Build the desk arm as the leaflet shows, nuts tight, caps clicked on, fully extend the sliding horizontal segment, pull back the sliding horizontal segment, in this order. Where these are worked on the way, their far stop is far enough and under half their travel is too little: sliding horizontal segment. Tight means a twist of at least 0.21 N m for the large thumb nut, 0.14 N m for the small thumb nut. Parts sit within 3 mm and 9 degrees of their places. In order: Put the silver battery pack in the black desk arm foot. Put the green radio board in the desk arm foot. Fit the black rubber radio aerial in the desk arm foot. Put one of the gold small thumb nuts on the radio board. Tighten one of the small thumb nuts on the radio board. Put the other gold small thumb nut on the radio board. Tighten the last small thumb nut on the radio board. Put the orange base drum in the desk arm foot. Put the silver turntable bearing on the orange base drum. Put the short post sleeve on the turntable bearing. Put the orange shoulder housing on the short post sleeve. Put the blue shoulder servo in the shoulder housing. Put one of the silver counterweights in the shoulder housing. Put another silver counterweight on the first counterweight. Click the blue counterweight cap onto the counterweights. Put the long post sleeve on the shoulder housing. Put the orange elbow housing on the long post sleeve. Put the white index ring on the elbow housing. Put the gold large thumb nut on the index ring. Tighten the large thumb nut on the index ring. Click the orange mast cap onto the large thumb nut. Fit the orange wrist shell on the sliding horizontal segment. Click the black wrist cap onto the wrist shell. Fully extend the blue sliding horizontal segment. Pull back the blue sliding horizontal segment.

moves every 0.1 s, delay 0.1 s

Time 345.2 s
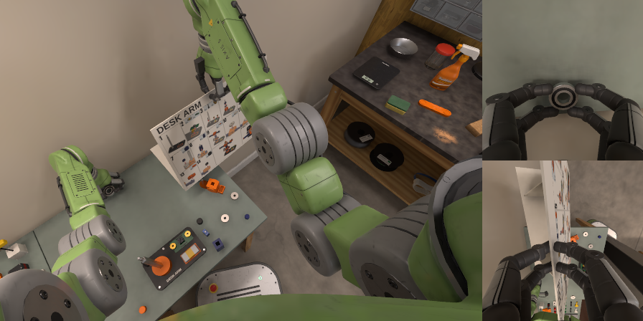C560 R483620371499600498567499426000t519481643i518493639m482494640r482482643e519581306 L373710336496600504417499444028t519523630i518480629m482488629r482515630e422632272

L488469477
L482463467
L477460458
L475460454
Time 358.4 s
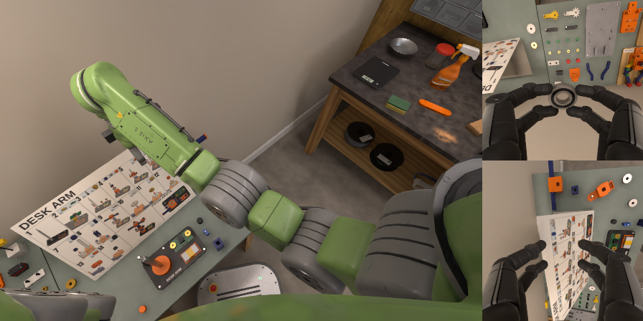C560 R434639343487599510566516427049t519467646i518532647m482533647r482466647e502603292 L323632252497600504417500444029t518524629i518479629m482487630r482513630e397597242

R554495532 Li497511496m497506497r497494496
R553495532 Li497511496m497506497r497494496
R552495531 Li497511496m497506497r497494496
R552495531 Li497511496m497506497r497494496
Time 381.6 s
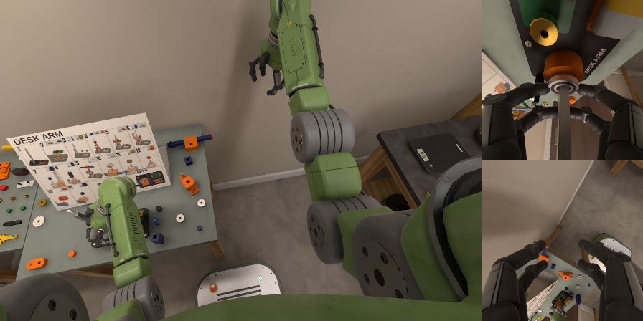C560 R519631397488599510566515426049t519467646i518532647m482533647r482466647e537593316 L374702298439576476534498406035t518526632i518475631m482487627r482513627e446642244

L500502499
L500503499
Lt500490496m500501500r500499500
L500500499i500514495r500499499
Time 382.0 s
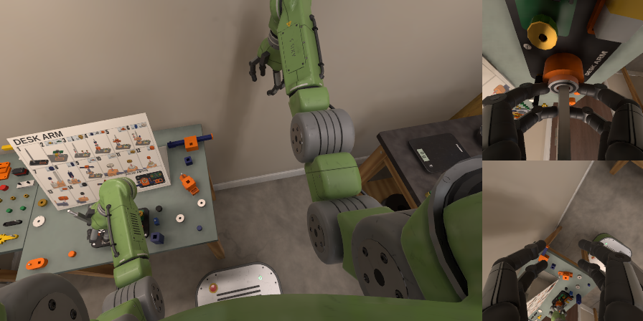C560 R519631397488599510566515426049t519467646i518532647m482533647r482466647e537593316 L374703298439576476534498406035t519526631i518475631m482486627r482514627e445642244

Lt499489495i500515494m500502499r500498498
Lr500498499
Lr500499500
Li500514495
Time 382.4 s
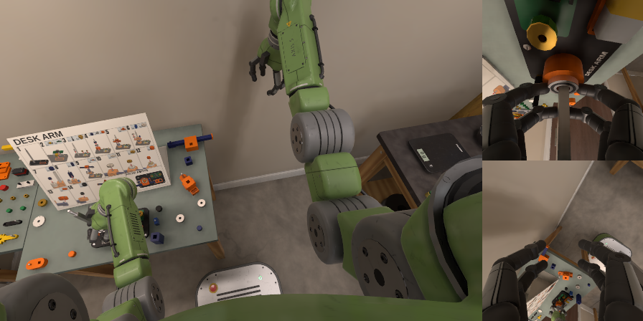C560 R519631397488599510566515426049t519467646i518532647m482533647r482466647e537593316 L374703298439576476534498406035t518526631i518475631m482488626r482512626e446642244

Lt500492497i500511496
Lt500497499i500504499
Lt500501500i500500501m500499500
Lt500501500i500499500m500498500r500502500
Lt500502500i500499500m500497501r500503500
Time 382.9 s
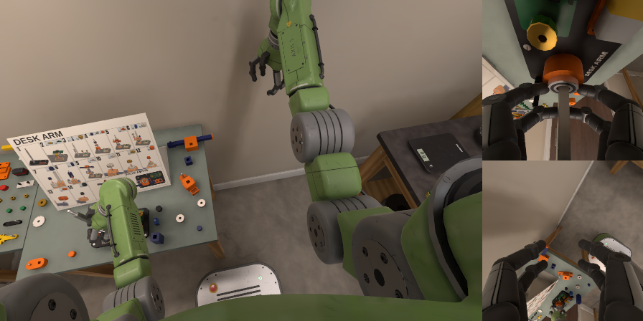C560 R519631397488599510566515426049t519467646i518532647m482533647r482466647e537593316 L374703298439576477534498406038t518528632i518474631m482488626r482512626e445642244

Lt500502500i500498500m500497501r500503500
Lt500505499i500494500m500492501r500508501
Lt500507502i500487507m500484505r500516505
Lt501505502i500486509m500484506r500516506
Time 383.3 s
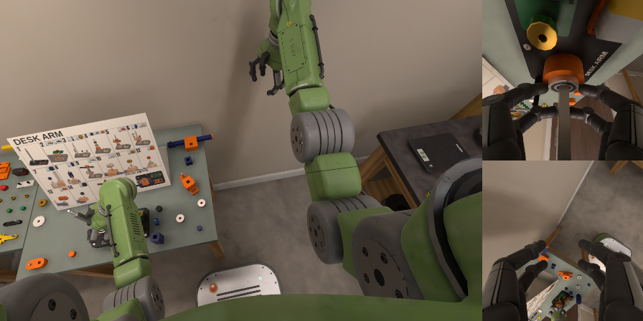C560 R519631397488599510566515426049t519467646i518532647m482533647r482466647e537593316 L374703298439576477534498406045t518532631i518471631m482482627r482518627e446642244

Lt501502502i500486509m500488505r500512505
Lt500499500i500499500m500492502
Lt500499500i500506495m500491502r500503501
Li500508494m500491502
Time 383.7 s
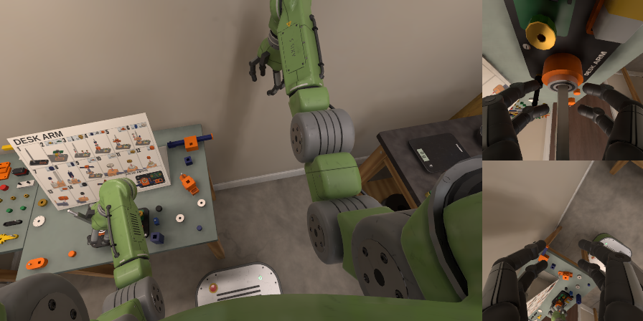C560 R519631397488599510566515426049t519467646i518532647m482533647r482466647e537593316 L374703298439576477534498406059t518535633i518459639m482471632r482532633e445643244

Lm500491503
Li500502498m500490503r500501500
Lm500490503
Lm500490503
Lm500490502
Lm500489502
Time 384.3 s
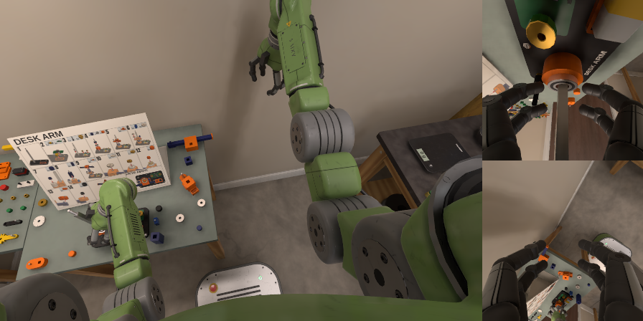C560 R519631397488599510566515426049t519467646i518532647m482533647r482466647e537593317 L374703298439576477534499406052t518534633i518466633m482468633r482534633e445643244

hold
L500499500m500489502
L501496500m500489502
L509495504499499500500m500490502
L520494508500498502500
